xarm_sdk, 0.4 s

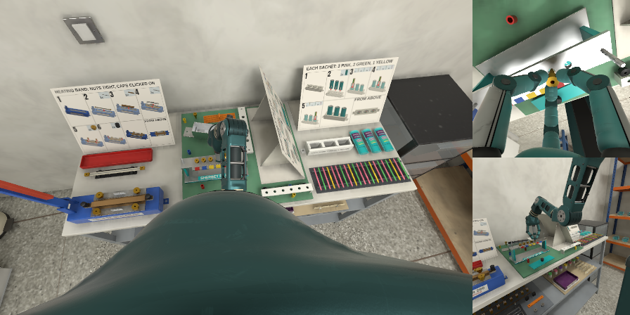R 502 -8 132, -3 -2 -100, -82 -58 4, 12, tips 0 -14 152, 14 8 152, -11 7 152. Base. Head -7 62. Camera 95 -8 874, 47 -6 -88, -12 -99 0
arm.set_servo_cartesian([502.1, -8.0, 132.4, 177.8, 0.1, -54.9])
arm.set_gripper_position(71)
arm.move_thumb(0.0, -13.7, 151.7)
arm.move_index(14.4, 8.3, 151.8)
arm.move_middle(-11.3, 6.5, 152.0)
base.move(0.0, 0.0, 0.0)
head.move(-7.0, 62.0)

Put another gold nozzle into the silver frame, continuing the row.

arm.set_servo_cartesian([501.0, -9.3, 119.4, 177.8, 0.1, -54.9])
arm.set_gripper_position(1)
arm.move_thumb(0.0, -3.9, 146.7)
arm.move_index(1.2, 0.8, 144.6)
arm.move_middle(1.5, -0.4, 145.0)
